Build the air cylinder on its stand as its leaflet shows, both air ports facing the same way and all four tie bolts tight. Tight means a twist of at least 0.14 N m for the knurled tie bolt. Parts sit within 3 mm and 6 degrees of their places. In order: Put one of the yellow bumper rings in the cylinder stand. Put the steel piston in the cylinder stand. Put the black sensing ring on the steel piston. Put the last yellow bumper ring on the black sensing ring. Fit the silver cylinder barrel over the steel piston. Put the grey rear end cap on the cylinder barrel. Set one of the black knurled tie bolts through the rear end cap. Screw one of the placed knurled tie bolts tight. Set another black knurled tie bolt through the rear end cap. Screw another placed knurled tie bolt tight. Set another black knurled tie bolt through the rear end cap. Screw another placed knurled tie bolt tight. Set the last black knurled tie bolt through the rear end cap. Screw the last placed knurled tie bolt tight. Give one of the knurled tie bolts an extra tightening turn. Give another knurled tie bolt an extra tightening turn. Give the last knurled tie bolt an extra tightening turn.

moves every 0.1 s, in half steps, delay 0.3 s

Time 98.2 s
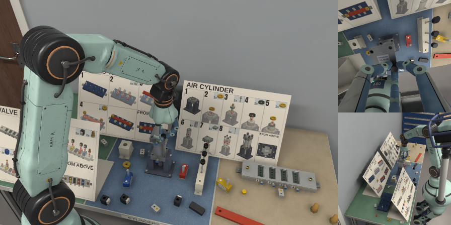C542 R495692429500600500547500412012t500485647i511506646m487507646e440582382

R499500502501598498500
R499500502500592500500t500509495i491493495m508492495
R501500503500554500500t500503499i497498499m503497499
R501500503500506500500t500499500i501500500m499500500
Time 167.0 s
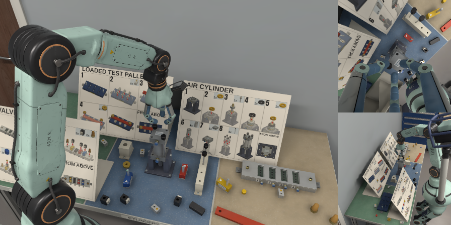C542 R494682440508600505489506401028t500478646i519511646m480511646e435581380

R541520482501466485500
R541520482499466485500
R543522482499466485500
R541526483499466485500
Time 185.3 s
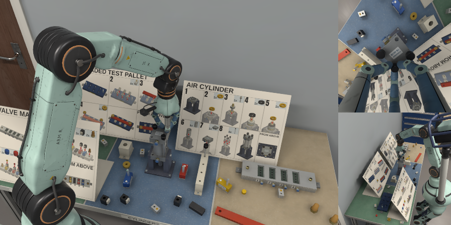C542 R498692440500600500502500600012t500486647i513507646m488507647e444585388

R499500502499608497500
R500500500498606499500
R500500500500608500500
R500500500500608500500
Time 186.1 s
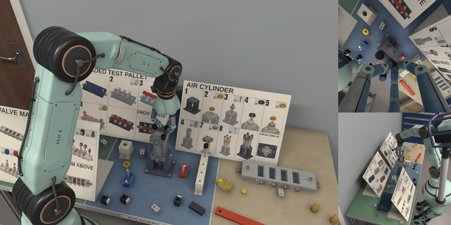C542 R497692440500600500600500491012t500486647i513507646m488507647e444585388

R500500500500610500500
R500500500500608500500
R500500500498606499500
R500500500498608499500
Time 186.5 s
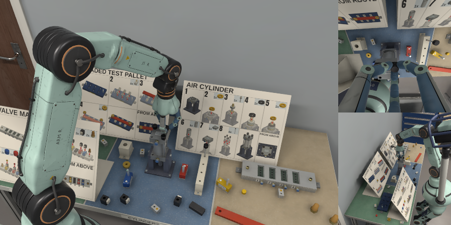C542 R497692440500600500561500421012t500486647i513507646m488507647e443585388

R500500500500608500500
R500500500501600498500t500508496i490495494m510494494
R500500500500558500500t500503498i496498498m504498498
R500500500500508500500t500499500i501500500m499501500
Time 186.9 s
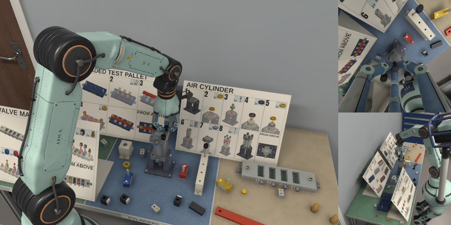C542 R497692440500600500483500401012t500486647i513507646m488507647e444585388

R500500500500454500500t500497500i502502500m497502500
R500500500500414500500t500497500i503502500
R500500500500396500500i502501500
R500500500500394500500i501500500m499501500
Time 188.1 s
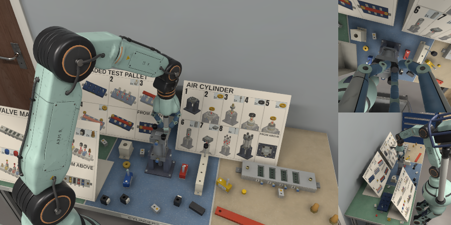C542 R497692440500600500591500458021t500482647i516509647m484509647e444585388

R500500500502392501500
R500500500502394501500
R500500500500394500500
R500500500500392500500
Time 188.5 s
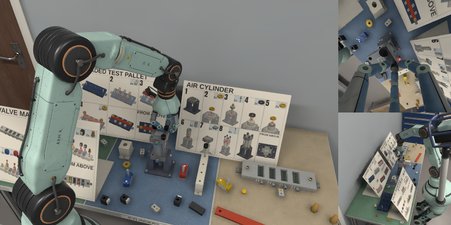C542 R497692440500600500593500537021t500482647i516509647m484509647e444585388

R500500500499394502500
R500500500499394502500
R500500500500394500500
R500500500500394500500
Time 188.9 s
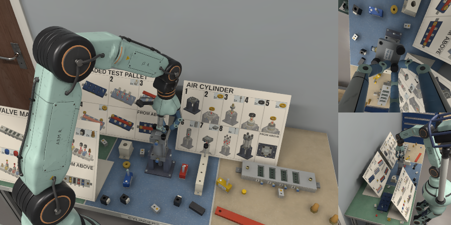C542 R497692440500600500537500593021t500482647i516509647m484509647e443585387

R500500500500394500500
R500500500502394501500
R500500500502394501500
R500500500500392500500
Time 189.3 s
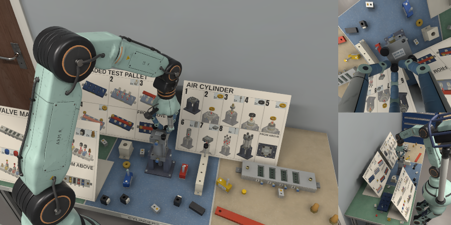C542 R497692440500600500458500591021t500482647i516509647m484509647e444585388

R500500500500392500500
R500500500500392500500
R500500500500394500500
R500500500500402500500t500505500i495498500m505497500
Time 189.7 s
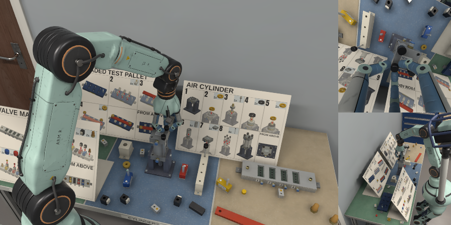C542 R497692440500600500405500532021t500482647i516509647m484509647e444585388

R500500500500436500500
R500500500500472500500t500505500m505497500
Rt500502499i498499499m503498498
Rt500506497i493495496m508496495
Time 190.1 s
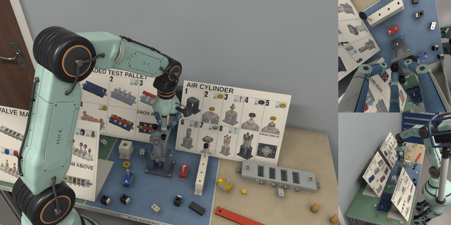C542 R497692440500600500409500460017t500484647i515508647m486508647e444585388

R500500500500500500500t500510495i488492493m513493492
R500500500t500511494i486491491m515492491
R500500500500508500500i487492492
R500500500500546500500
R500498500500586500500m514492492
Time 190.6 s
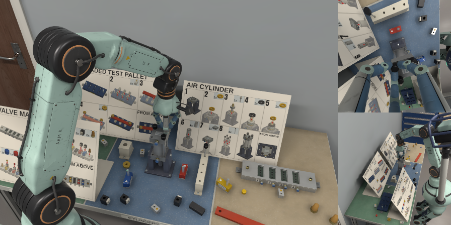C542 R497692440500600500411500453013t500486647i513508647m487507647e444585388

R500498500500604500500
R500500500500606500500
R500498500500606500500
R500498500498608499500
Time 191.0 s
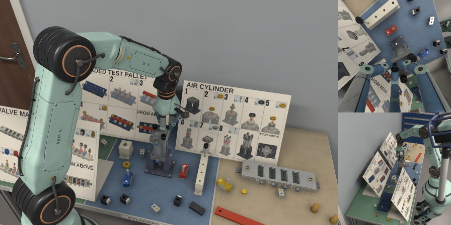C542 R497692440500600500401500486013t500486646i513507646m488508646e444585388

R500500500498608499500
R500500500500606500500
R498498499500606500500
R500498500500608500500i486494493m512491493
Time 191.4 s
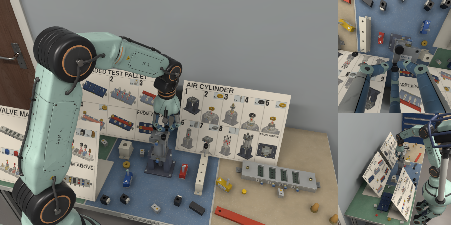C542 R498692440500600500422500563013t500486646i513506646m488508646e444585388

R500500500500608500500
R499498502498606499500
R499498502498606499500
R500500500501608498500
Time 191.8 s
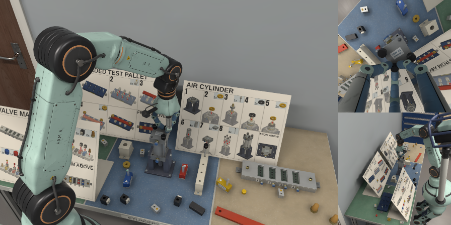C542 R498692440500600500492500600013t500486646i513506646m488507646e444585388

R500500500501608498500
R500498500500606500500
R499498502500608500500
R500500500500608500500
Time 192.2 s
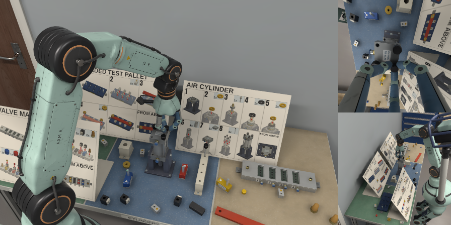C542 R498692440500600500567500574013t500485646i513506646m488507646e444585388

R500500500500608500500
R499500502498606499500
R500500500498608499500
R500498500500606500500
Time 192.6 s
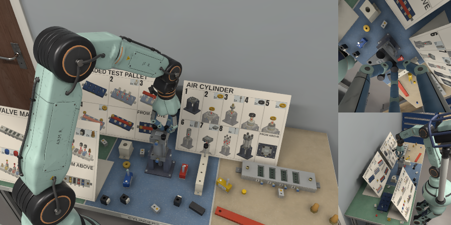C542 R497692440500600500600500501013t500486646i512507646m487507647e444585388

R500498500501608498500
R500500500501608498500
R499500502500608500500
R500498500498606499500
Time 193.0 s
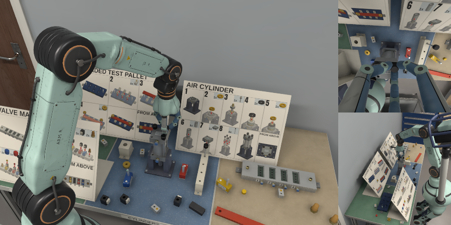C542 R497692440500600500570500428013t500486646i513507646m487507647e444586388

R500498500498606499500
R500500500500600500500t500508497i490495495m510493495
R500500500500560500500t500503499i496498498m503498498
R500498500500508500500t500499500i501500500m499501500
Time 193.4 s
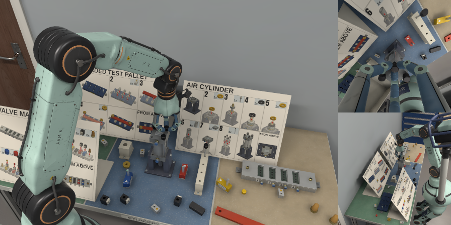C542 R497692440500600500485500401013t500486646i513507646m487507647e444585388

R500500500500454500500t500497500i502502500m498501500
R500500500500412500500m498501500
R500500500500396500500
R500500500500394500500t500500499i501500500
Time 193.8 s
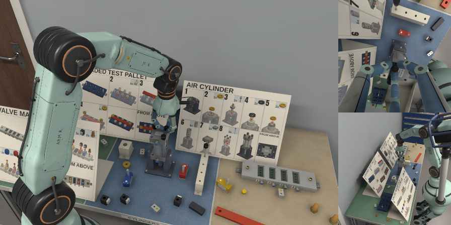C542 R497692440500600500453500412015t500485647i514507647m487508647e444585388

R500500500502394501500
R500500500501394503500t500499500i501500500
R500500500500392500500t500499501
R500500500500392500500
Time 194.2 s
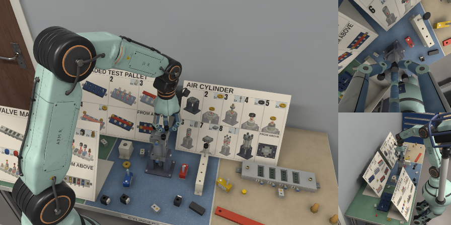C542 R497692440500600500523500403019t500482646i515509646m485509647e444585388

R500500500500394500500
R500500500499394502500
R500500500499394502500
R500500500502394501500
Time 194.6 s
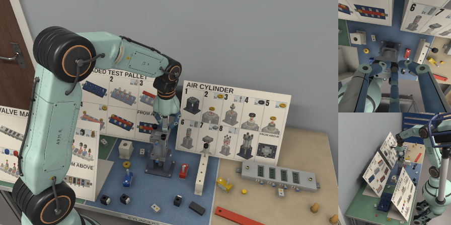C542 R497692440500600500587500450020t500482647i516509647m485509647e444585388

R500500500502394501500
R500500500500394500500
R500500500500392500500
R500500500499392502500
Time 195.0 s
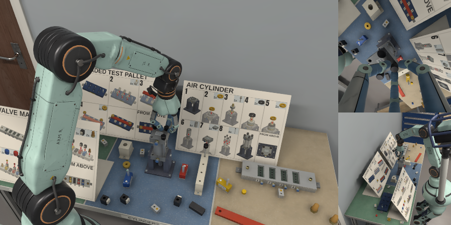C542 R497692440500600500596500529020t500482647i516509647m485509647e444585388

R500500500499394502500
R500500500500394500500
R500500500500394500500
R500500500500394500500
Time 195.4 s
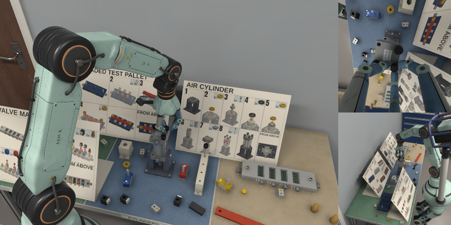C542 R497692440500600500545500589020t500482647i516509647m485509647e444585388

R500500500502392501500
R500500500501394503500
R500500500500394500500
R500500500500392500500
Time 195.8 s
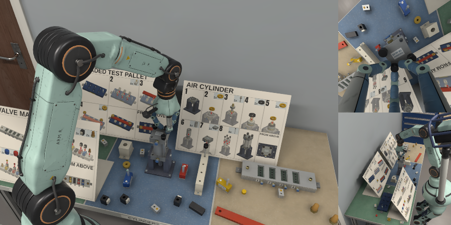C542 R497692440500600500457500590020t500482647i516509647m485509647e444585388

R500500500500392500500
R500500500500394500500
R500500500500394500500
R500500500500400500500t500505500i496498500m505497500
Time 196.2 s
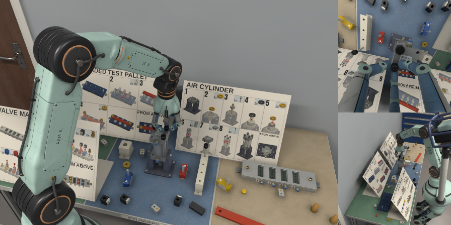C542 R497692440500600500409500541020t500482647i516509647m485509647e444585388

R500500500500436500500
R500500500500472500500t500505500i496498500m505497500
Rt500502499i497499499m504498498
Rt500506497i492495496m509496495
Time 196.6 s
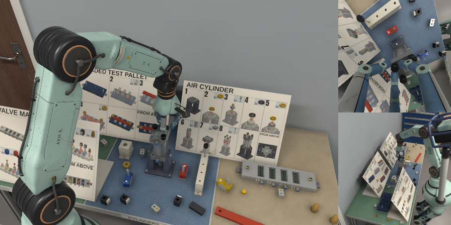C542 R498692440500600500407500464018t500483647i515508647m485508647e444585388

Rt500510494i487492492m514493491
Rt500511494i486491491m516492490
R500500500500508500500m515493491
R500500500500544500500i487492492
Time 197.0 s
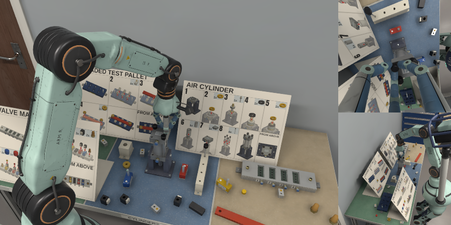C542 R497692440500600500412500453014t500485647i513508647m487507647e444585388

R500500500500586500500t500508496i489494494m513494493
R500498500500604500500t500507497i490495495m511494495
R500498500500608500500t500509496i488494494m512493494
R498500499500608500500t500510495i487493492m513493492
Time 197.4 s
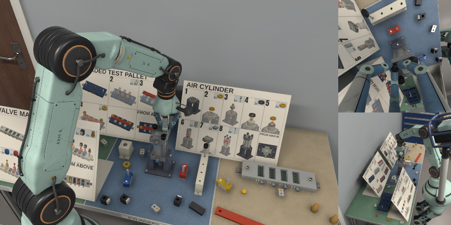C542 R497692440500600500406500466012t500486646i513507646m488507647e444586388

R498500499498608499500t500511495i486493492m514492492
R500500500498608499500
R500500500500608500500
R498500499501608498500
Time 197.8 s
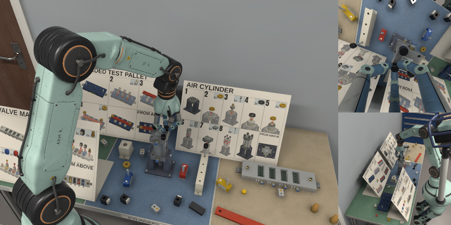C542 R497692440500600500410500544013t500486646i513507646m488507647e444585388

R498500499498608499500
R497500501500608500500
R499500502500608500500
R500500500500608500500
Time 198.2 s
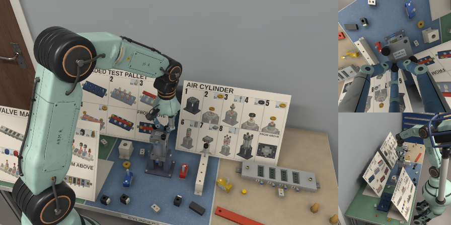C542 R498692440500600500471500596012t500486646i513507646m488507647e444585388

R499500502500608500500
R499500502500608500500
R499500502500606500500
R499500502498608499500
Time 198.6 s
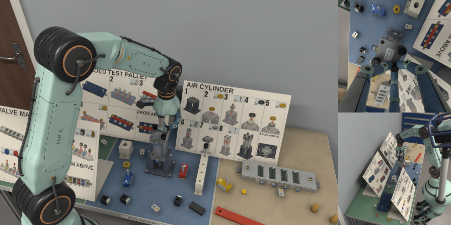C542 R498692440500600500550500587012t500486646i513507646m488507647e444586388

R499500502498608499500
R499500502501608498500
R499500502501608498500
R499500502500608500500
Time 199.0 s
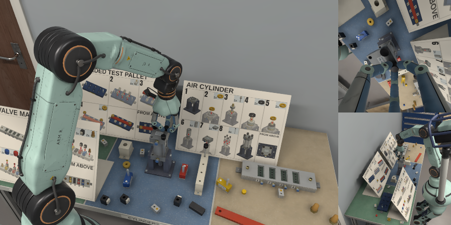C542 R497692440500600500597500523012t500486646i513507646m488507647e444586388

R501500503500608500500
R502500501499608497500
R500500500499608497500
R500500500500606500500
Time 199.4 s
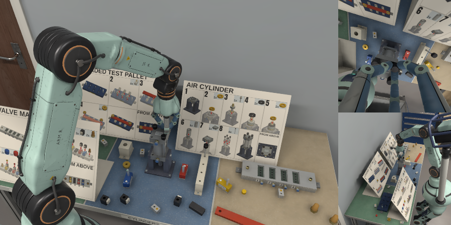C542 R497692440500600500583500444012t500486646i513507646m488507647e444586388

R500500500500606500500
R500500500498608499500
R500500500498600499500t500508496i490494495m511493494
R500500500500560500500t500503499i496498498m504498498
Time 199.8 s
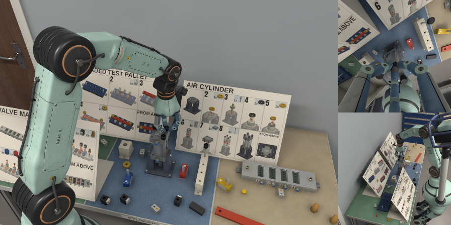C542 R497692440500600500516500401012t500486646i513507646m488507647e444585388

R500500500500508500500t500499500i501501500m499501500
R500500500500456500500t500497500i502502500m497502500
R500500500500416500500i502501500
R500500500502398501500t500498500
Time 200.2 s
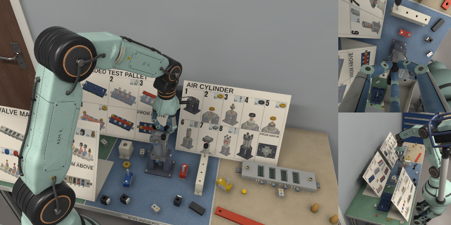C542 R497692440500600500451500413013t500486646i514507646m488507647e444586388

R500500500502396501500t500499500i500499500m498501500
R501498498500396500500t500499500i499500500
R500498500500396500500i500501500m499500500
R500500500500396500500i500501500
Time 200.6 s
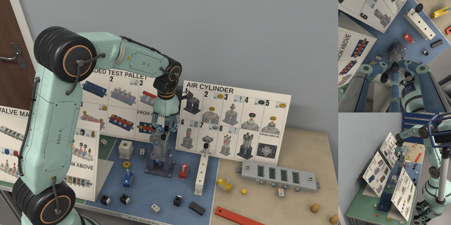C542 R497692440500600500502500400019t500483647i516509647m485509647e444586388

R500500500502396501500
R500500500501396503500
R500500500499398502500
R500500500500396500500
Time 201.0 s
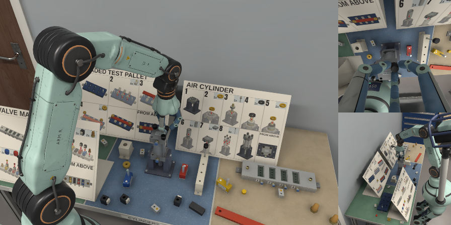C542 R497692440500600500572500431020t500482647i516509647m484509647e444585388

R500500500500396500500
R500500500500398500500
R500500500502396501500
R500500500501396503500
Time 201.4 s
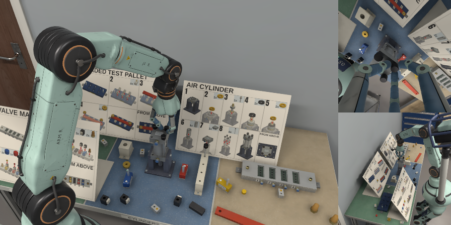C542 R497692440500600500600500503020t500482647i516509647m484509647e444585388

R500500500500396500500
R500502500500396500500
R500500500500396500500
R500500500500396500500
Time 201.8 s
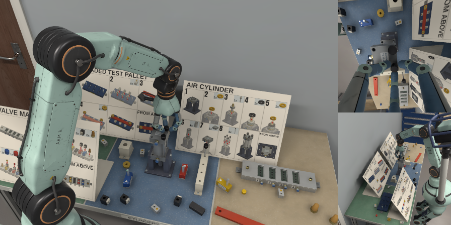C542 R497692440500600500569500573020t500482647i516509647m484509647e444585388

R500500500500396500500
R500500500500396500500
R500500500499396502500
R500500500499398502500
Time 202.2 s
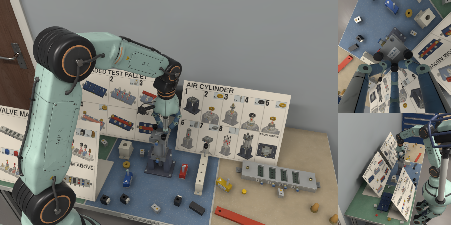C542 R497692440500600500497500600020t500482647i516509647m484509647e444585388

R500500500500398500500
R500500500502396501500
R500500500502396501500
R500500500500396500500
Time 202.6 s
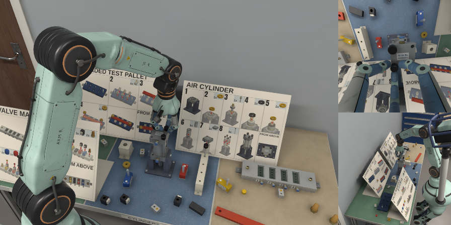C542 R497692440500600500427500568020t500482647i515509646m484509647e444586388

R500500500500404500500t500505500i496497500m505497500
R500500500500438500500
R500500500500474500500t500505500i496497500m505497500
Rt500501499i499499499m502499499
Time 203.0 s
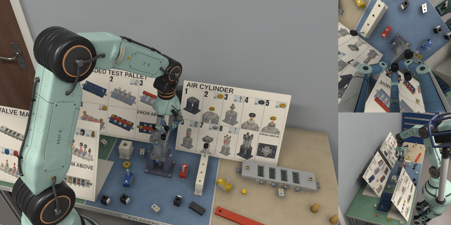C542 R497692440500600500400500496020t500482647i515509646m484509647e444585388

Rt500505497i494496496m507496496
R500500500500500500500t500510495i489493493m512494493
R500500500t500512494i486491492m515492491
R500500500500508500500
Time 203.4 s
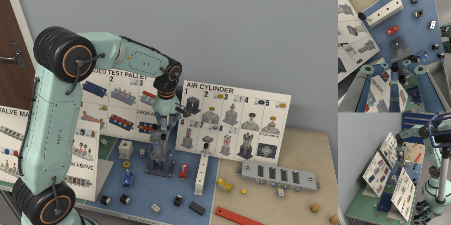C542 R497692440500600500406500467015t500485647i513508647m487507647e444585388

R500500500500544500500
R500498500500582500500
R500498500500600500500
R500500500500604500500
R498498499498604499500
